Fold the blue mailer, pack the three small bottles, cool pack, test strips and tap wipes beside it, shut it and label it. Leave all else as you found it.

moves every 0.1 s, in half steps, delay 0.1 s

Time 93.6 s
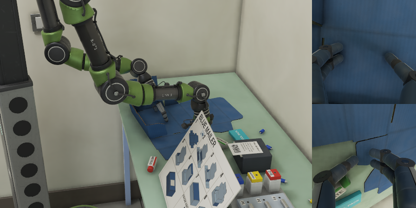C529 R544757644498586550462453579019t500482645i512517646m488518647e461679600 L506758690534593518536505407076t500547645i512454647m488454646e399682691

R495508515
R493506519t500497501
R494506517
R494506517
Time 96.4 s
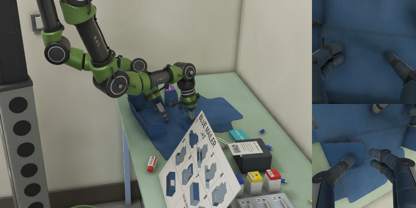C529 R532751675498587550462453580029t500472648i512517646m488518647e461677610 L506758690534593517536504407076t500548646i512454647m488455646e399682691

R504488495t500502499 Lt500506499
R513458473t500504499
R525438443500500500500t500506499 Lm500502502
R532432420t500506499 Lt500506501
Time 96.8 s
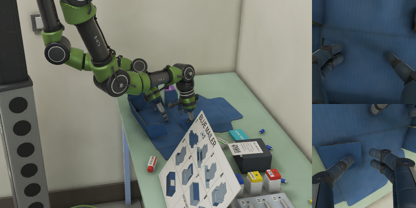C529 R533749674498586551462453579027t500474647i512517646m488518647e460678608 L506758690533593518537505407076t500548645i512454647m488454646e399682691

R535444404t500506499
R532456400498498499500t500504499
R520474394497494501500
R507486393496492503500
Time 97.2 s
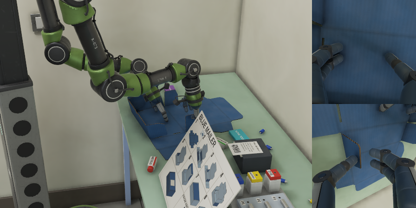C529 R538740659498586550461453579021t500480646i512517646m488518647e457679602 L506758690533593518537505407076t500547645i512454647m488454646e399682691

R492500387497490505500
R481510387497490505500
R472522387495488506500
R469530390495488506500
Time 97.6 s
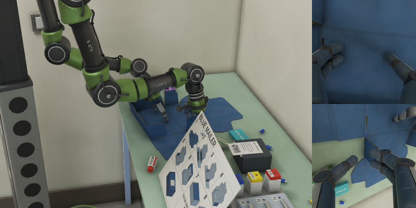C529 R536739641493587549458453578020t500480646i512517646m488518647e451681596 L507758690533593518537505407076t500547645i512454647m488454646e399682691

R470542397494486508500
R472552405493486510500
R478562412493486510500
R484566422492488512500 Lt500506501
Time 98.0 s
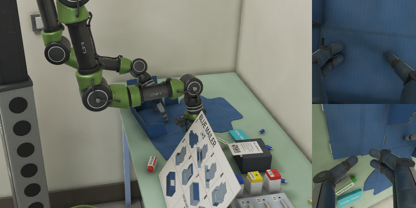C529 R530746624486588546454453576020t500480646i512517646m488518647e447682593 L507758690534593518537505407076t500547645i512454647m488454646e399682691

R493552446
hold
Lt500507501
hold
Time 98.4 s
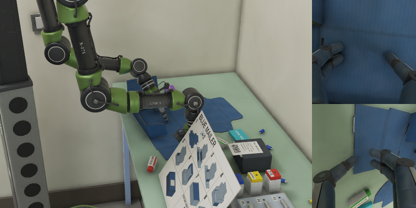C529 R529753616480588543453453575020t500480646i512517646m488518647e448682592 L507758690534593517536504407076t500547646i512454647m488454646e399682691

R502504501
hold
R502510501 Lt500507500
R503522504501500498500
R503530504
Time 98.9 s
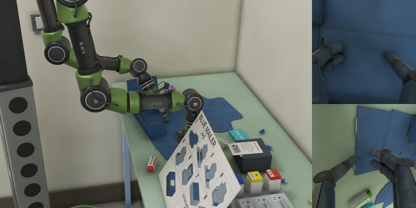C529 R528754615480588542453454575020t500480646i512517646m488518647e448682592 L506758690534593517536504407076t500547646i512454647m488454647e399682691

R501528503
R500520504501502498500
R498512508
R496508513
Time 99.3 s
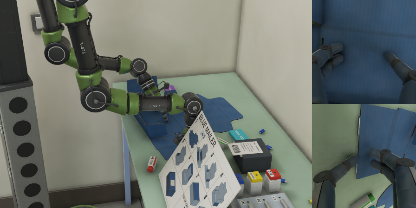C529 R528757616482588543453454575019t500482645i512517646m488518647e447682592 L506758690534593517536504407076t500547646i512454647m488454647e399682691

R493508519
R494506522502498501500
R495506520t500497501 Lt500507499
R495506520t500498501
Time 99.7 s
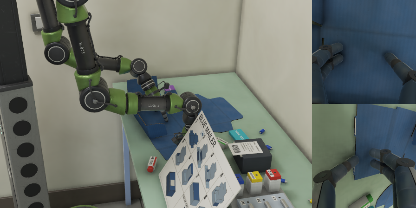C529 R528757617482589543453454575020t500481645i512517646m488518647e447682592 L507758690534592517536504407076t500547646i512454647m488454647e399682691

R497504516502500501500
R498502514 Lt500508500
R498500513t500502501 Lm500504502
R498494513t500504500
